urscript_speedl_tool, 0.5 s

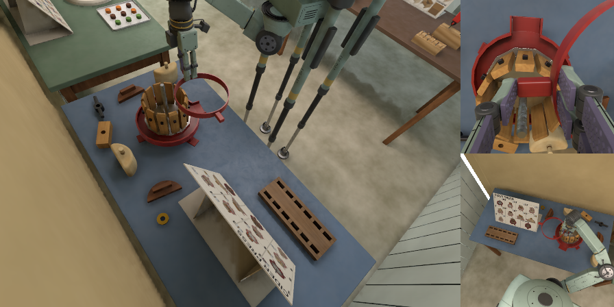R -83 543 623, 5 100 -5, 55 -7 -83, 39. Base. Camera 840, 10 86 50, 99 -12 0

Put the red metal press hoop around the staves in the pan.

speedl(in_tool([-0.135, -0.208, 0.010, 0.00, -0.01, 0.11]), a=5)
rq_move(192)
set_base([0.000, 0.000, 0.000])
